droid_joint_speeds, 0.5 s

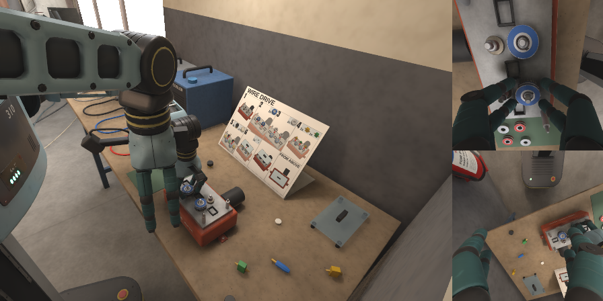R joints -19 147 40 117 -39 74 139, 379 -159 1150, 0 0 -100, 0 100 0, 112, tips 19 -66 131, 19 66 131, -19 66 131, -19 -66 131. L joints 81 27 -93 96 -99 85 -93, 457 68 916, 0 2 -100, -95 -30 0, 34, tips 19 26 131, 19 -25 130, -19 -25 131, -19 25 131. Torso joints 727. Base. Camera 388 -466 1456, 27 76 -58, 95 -29 6

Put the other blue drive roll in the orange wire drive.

[0.00, 0.00, 0.00, 0.00, 0.00, 0.00, 0.00, 0.00, 0.000, 0.000, 0.000, 0.000, 0.000, 0.000, 0.000, 0.000, 0.000, 0.000, 0.000, 0.000, 0.08, 0.03, 0.06, 0.06, 0.08, 0.09, 0.01, 0.66, 0.001, 0.000, 0.000, 0.000, 0.002, 0.002, 0.000, 0.000, 0.000, 0.000, 0.000, 0.000, 0.000, 0.000, 0.000, 0.000]
